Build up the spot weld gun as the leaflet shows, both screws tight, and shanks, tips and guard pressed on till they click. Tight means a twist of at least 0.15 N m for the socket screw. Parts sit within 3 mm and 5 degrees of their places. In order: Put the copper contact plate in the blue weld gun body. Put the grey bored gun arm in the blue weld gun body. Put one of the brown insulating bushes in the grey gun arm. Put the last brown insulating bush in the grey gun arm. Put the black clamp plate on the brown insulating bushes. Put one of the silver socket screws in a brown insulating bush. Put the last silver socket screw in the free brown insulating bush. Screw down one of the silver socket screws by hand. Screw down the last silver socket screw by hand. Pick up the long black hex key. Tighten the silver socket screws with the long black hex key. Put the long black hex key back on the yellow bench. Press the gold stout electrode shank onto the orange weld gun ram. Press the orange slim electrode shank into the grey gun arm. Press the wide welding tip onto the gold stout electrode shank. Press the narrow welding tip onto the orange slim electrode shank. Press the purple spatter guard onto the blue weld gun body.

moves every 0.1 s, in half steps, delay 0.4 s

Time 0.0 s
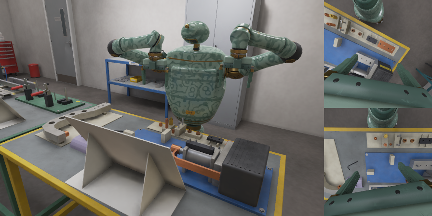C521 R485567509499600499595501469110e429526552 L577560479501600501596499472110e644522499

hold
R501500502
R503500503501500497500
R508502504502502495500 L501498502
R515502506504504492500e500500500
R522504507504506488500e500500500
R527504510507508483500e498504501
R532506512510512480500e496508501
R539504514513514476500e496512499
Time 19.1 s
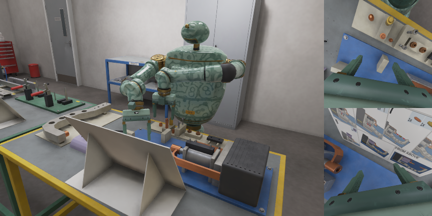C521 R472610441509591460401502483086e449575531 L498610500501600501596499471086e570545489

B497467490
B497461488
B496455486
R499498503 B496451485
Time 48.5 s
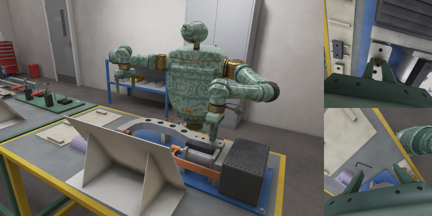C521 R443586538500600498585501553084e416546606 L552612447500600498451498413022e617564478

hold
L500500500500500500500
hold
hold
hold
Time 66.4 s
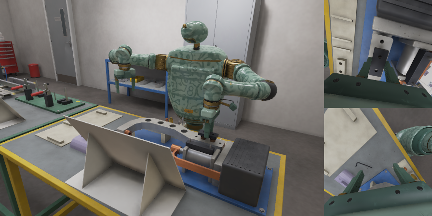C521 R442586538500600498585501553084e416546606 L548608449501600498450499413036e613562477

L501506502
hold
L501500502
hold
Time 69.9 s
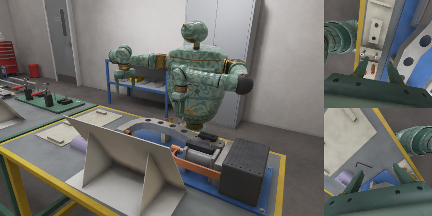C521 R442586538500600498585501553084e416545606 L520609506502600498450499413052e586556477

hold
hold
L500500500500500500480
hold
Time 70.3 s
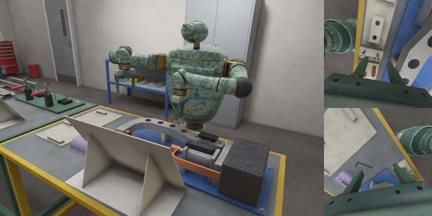C521 R442586538500600498585501553084e416545606 L520613506501600498450499413052e586560477

hold
L501498502
hold
L501510502
L501524502
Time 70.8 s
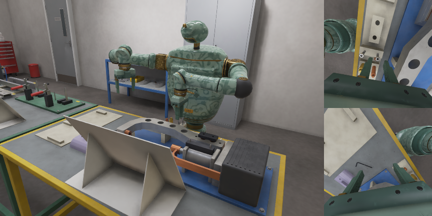C521 R442586538500600498585501553084e416545606 L520613506501600498450499413032e586560477

L501528502
L500522500
L500514500
hold
L501502502
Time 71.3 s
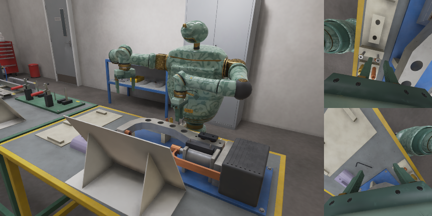C521 R442586538500600498585501553084e416545606 L520616506501600498450499413032e586562478

hold
hold
hold
L500500500500500500468
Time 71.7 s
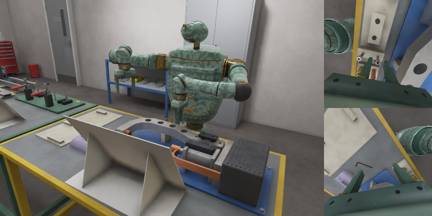C521 R442586538500600498585501553084e416545606 L520619506501600498450499413032e586564478

hold
hold
hold
hold
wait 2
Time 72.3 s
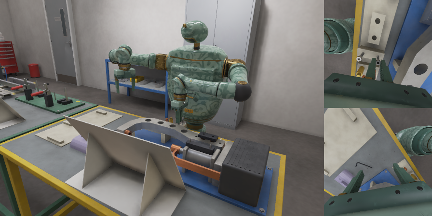C521 R442586538500600498585501553084e416545606 L520619506501600498450499413012e586564478

hold
L501484502
L500468500
L501444497e500464494
L504426494
L509408489
L510394480
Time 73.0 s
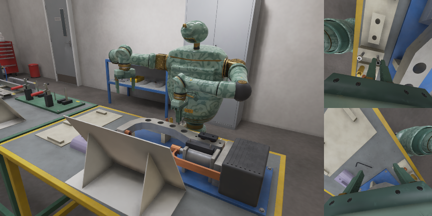C521 R442586538500600498585501553084e416545606 L520617506501600498450499413012e586564478

L522398465
L533414448
L543438428e556474497
L548462413
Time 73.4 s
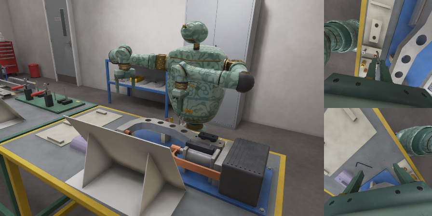C521 R442586538500600498585501553084e416546606 L521601505501600498450499413012e587553477

L553484408
L556496404
L555500403
L555500403
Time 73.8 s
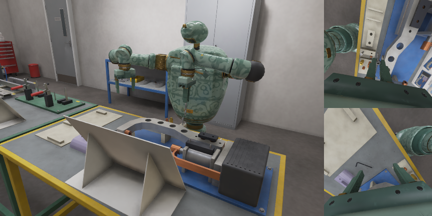C521 R442586539500600498585501553084e416546606 L528585492500600499450499413012e595541476

L553500403
L553502401
L549504409e519522500
L545506423e513522500
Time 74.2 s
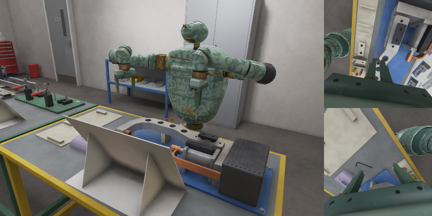C521 R442586538500600498585501553084e416546606 L539583472501600499450500413012e608543476

L530514447
L514520474
L504518492
L499508498
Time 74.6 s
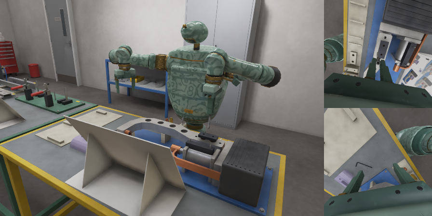C521 R443586539500600498585501553084e416546606 L549584452501600499450500413012e614547476

hold
L499502503
L501500502
hold
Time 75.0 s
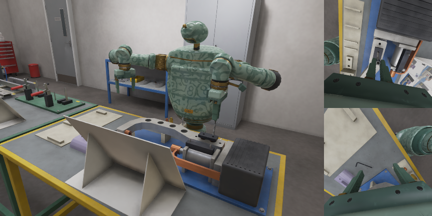C521 R442586538500600498585501553084e416546606 L552587447501600498450499413012e615550476

hold
L499502503
L497504503
L497504503
L499504503
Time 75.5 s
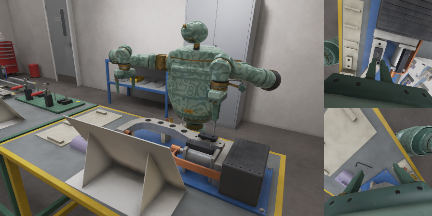C521 R442586538500600498585501553084e416546606 L552588447501600498450499413012e615551476

L501504502
L500504500
L500506500
L500508500
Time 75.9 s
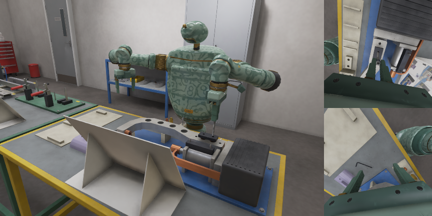C521 R442586538500600498585501553084e416546606 L552588447501600498450499413012e614551476

hold
hold
L502502499
L502498499
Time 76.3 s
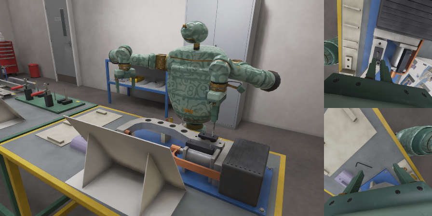C521 R443586539500600498585501553084e416546606 L552589447501600498450499413012e614551476

L502494499
L500492500
L501492502
hold
hold
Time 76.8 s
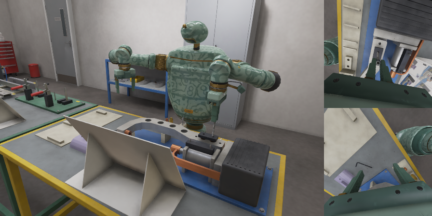C521 R442586538500600498585501553084e416546606 L552589447501600499450499413012e614551476

hold
hold
L501500502498500501500
hold
L500502500
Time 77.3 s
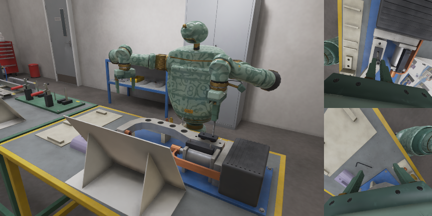C521 R442586538500600498585501553084e416546606 L552588447501600498450499413012e614551476

L500504500
L500506500
L500506500
L501506502
L501506502
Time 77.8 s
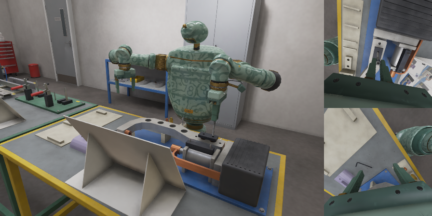C521 R443586538500600498585501553084e416546606 L552588447501600498450498413012e615551476

L501502502
hold
hold
L501506502
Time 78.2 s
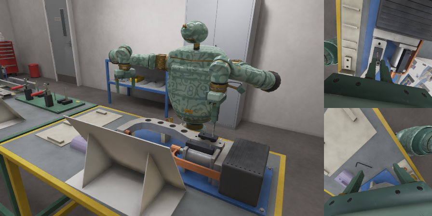C521 R442586538500600498585501553084e416546606 L552590447501600498450498413012e615552476

L501516502
L500526500
L500534500
L501538502
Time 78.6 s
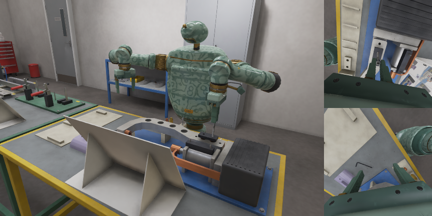C521 R442586538500600498585501553084e416546606 L552590447501600498450498413012e615552476

L501540502
L501536502
L503530501
L503522501
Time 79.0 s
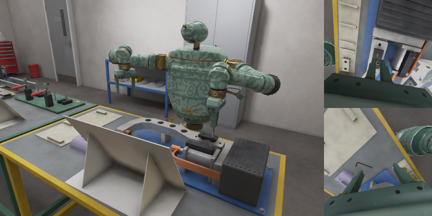C521 R442586538500600498585501553084e416546606 L552596447501600498450499413012e615555476

L500514500
L500510500
L500506500
hold
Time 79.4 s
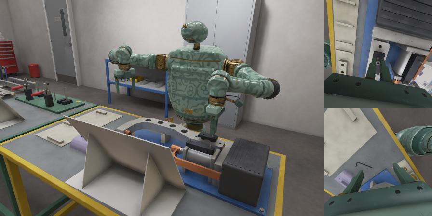C521 R442586538500600498585501553084e416546606 L552604447501600498450498413012e616560477

hold
hold
L501498502500500500520
hold
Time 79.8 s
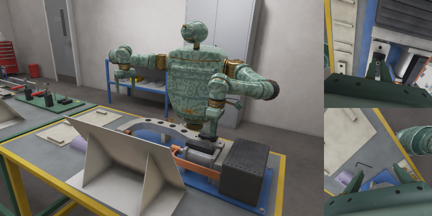C521 R442586538500600498585501553084e416546606 L552606447501600498450498413012e616562477

hold
hold
hold
hold
L501494502
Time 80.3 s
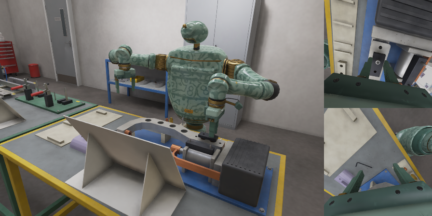C521 R442586538500600498585501553084e416546606 L552606447501600498450498413032e616562477

L501482502
L495474517
L487472541
L476478570
L466486590
L462496604
L458500612e475494496
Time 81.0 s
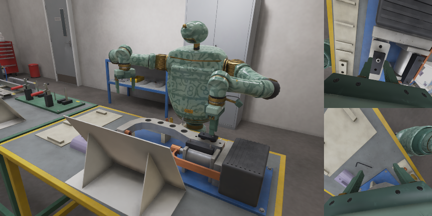C521 R442586538500600498585501553084e416546606 L551603448501600498450498413032e616560477

L459500614e466494495
L463500612
L462498611
L461496609
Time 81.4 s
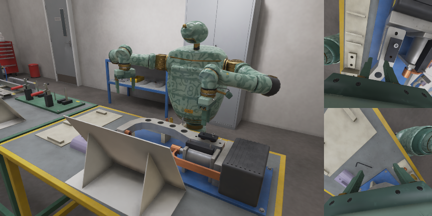C521 R442586538500600498585501553084e416546606 L545600465501600497450498413032e615556476

L460502609
L460510609
L464526599e426512507
L472546578
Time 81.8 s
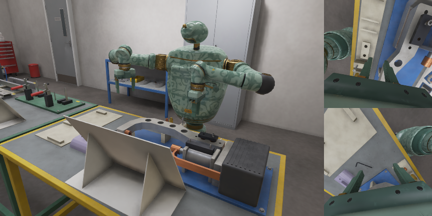C521 R442586538500600498585501553084e416546606 L537600488501600497450498413032e607554475

L482554553504500501500
L492548526
L497532510
L499516503
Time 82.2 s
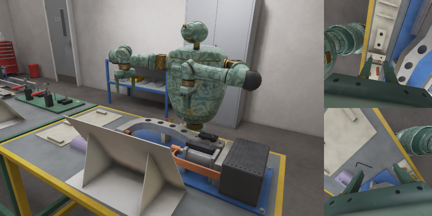C521 R442586539500600498585501553084e416545606 L529602510501600497450498413032e592552476

hold
L498500501
hold
L500500500
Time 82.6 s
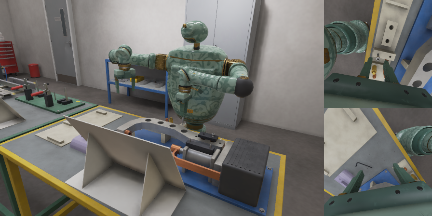C521 R442586538500600498585501553084e416545606 L527612517501600499450499413032e587559477

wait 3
L501514502
L499526503
L501526502
L502520499
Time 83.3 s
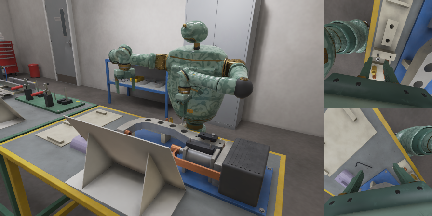C521 R442586538500600498585501553084e416545606 L526613517501600499450499413032e586560477

L503512501
hold
L501502502
hold
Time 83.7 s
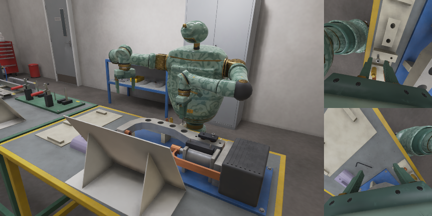C521 R442586538500600498585501553084e416545606 L526617517501600499450500413032e586563478

L500500500
hold
hold
L500500500498500501468
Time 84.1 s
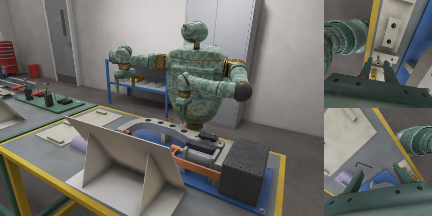C521 R442586538500600498585501553084e416545606 L526619517501600499450499413032e587565478

hold
hold
hold
hold
hold
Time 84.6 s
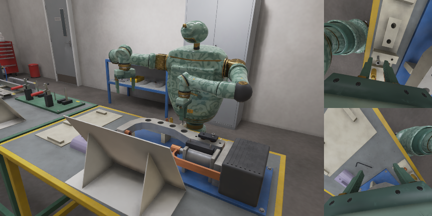C521 R442586538500600498585501553084e416545606 L526619517501600498450499413018e587565478

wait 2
L500486500
L500470500
L501446497e498462494
L502426493e502446495
L504408488e507428495
L508398480e512418498
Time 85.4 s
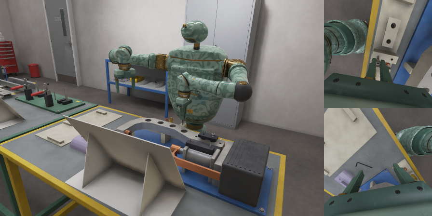C521 R442586538500600498585501553084e416545606 L526618517501600498450499413012e587564478

L512402468e525426500
L515412446e539440501
L522434423e551466499
L526458404
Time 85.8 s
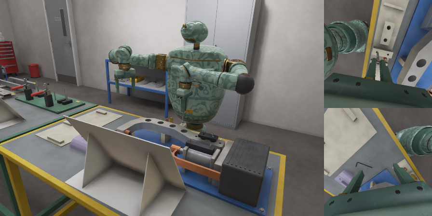C521 R442586538500600498585501553084e416545606 L527604516500600498450498413012e587553477

L527480395
L528492391
L528500393
L528502393
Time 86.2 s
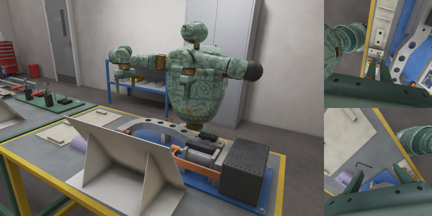C521 R442586539500600498585501553084e416546606 L530586505500600498450499413012e595541476

L528502393
L527500393
L525502402e502522499
L524506416
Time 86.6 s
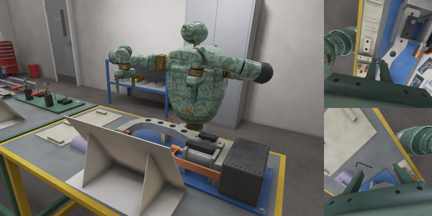C521 R442586539500600498585501553084e416546606 L535583482500600499450499413012e605543476

L515516446
L508524474
L501518491
L499508498
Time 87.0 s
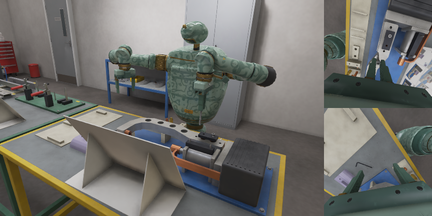C521 R442586538500600498585501553084e416546606 L541583460500600499450499413012e608547476

L500502500
L500502500
hold
hold
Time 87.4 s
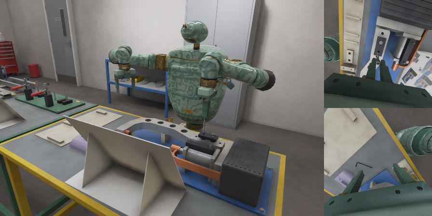C521 R442586538500600498585501553084e416545606 L543587453501600498450499413012e608550476

hold
L500502500
L502504499
L502504499
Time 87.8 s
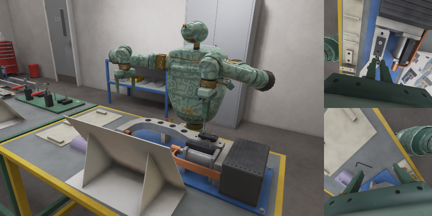C521 R442586538500600498585501553084e416545606 L543587452501600498450499413012e608551476

L502504499
L501506502
L501506502
L500504500
L500504500
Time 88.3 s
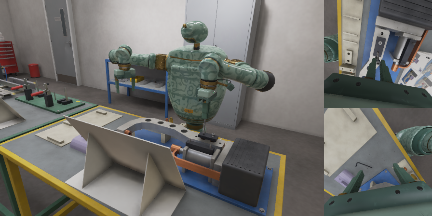C521 R442586538500600498585501553084e416545606 L543588452501600498450499413012e608551476

hold
hold
hold
L501508502
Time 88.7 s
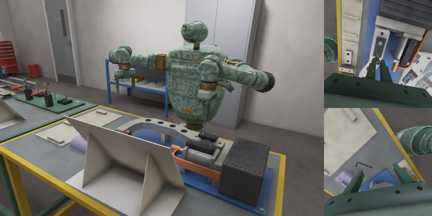C521 R442586538500600498585501553084e416545606 L543590452501600498450499413012e608552476

L501516502
L501526502
L501532502
L503540501
L503540501
